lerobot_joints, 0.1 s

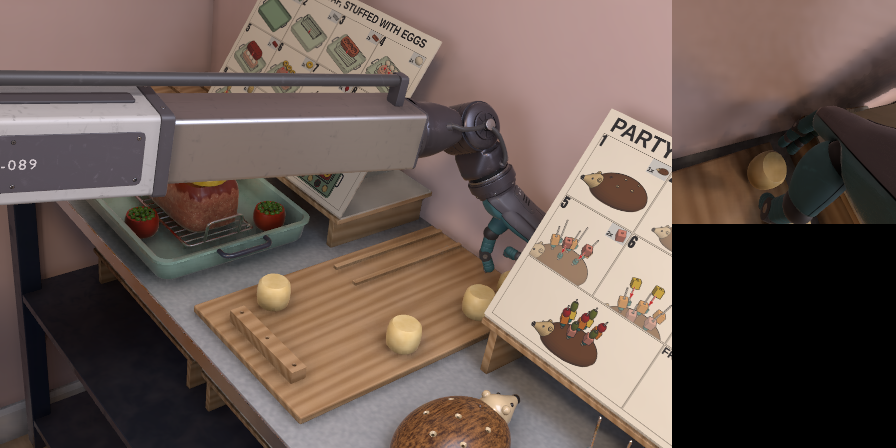R joints 3 84 314 -31 -62 54, 916 -121 63, -4 -3 -100, 66 -75 0, 58, tips 15 11 122, 24 84 123, 6 84 123, -9 31 78, -18 32 70. Torso joints 704. Base. Camera 82 -802 731, 51 69 -52, 84 -53 12
{"j1.pos": 3.0, "j2.pos": 84.2, "j3.pos": 314.0, "j4.pos": -31.2, "j5.pos": -61.9, "j6.pos": 54.1, "grip.pos": 62, "thumb_x.pos": 14.7, "thumb_y.pos": 10.7, "thumb_z.pos": 121.8, "index_x.pos": 23.6, "index_y.pos": 83.7, "index_z.pos": 122.8, "middle_x.pos": 6.4, "middle_y.pos": 83.9, "middle_z.pos": 122.8, "ring_x.pos": -8.5, "ring_y.pos": 31.4, "ring_z.pos": 78.3, "little_x.pos": -18.0, "little_y.pos": 32.0, "little_z.pos": 70.2, "t1.pos": 704.1, "forward.pos": 0.0, "left.pos": 0.0, "turn_left.pos": 0.0}

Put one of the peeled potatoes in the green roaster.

{"j1.pos": 3.0, "j2.pos": 83.1, "j3.pos": 316.1, "j4.pos": -31.6, "j5.pos": -60.9, "j6.pos": 54.8, "grip.pos": 63, "thumb_x.pos": 14.8, "thumb_y.pos": 10.7, "thumb_z.pos": 121.8, "index_x.pos": 23.6, "index_y.pos": 83.9, "index_z.pos": 122.7, "middle_x.pos": 6.3, "middle_y.pos": 84.7, "middle_z.pos": 122.7, "ring_x.pos": -8.6, "ring_y.pos": 31.4, "ring_z.pos": 77.3, "little_x.pos": -17.8, "little_y.pos": 32.3, "little_z.pos": 70.8, "t1.pos": 704.1, "forward.pos": 0.0, "left.pos": -0.2, "turn_left.pos": 0.0}
